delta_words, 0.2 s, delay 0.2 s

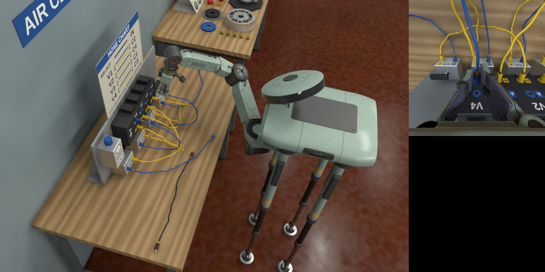R -146 1293 1376, -20 98 6, -26 1 -97, 15. Base. Camera 1528, 3 76 64, 100 -4 0

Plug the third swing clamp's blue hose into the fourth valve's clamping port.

R left 7 away 1 tipaway 0 close 15
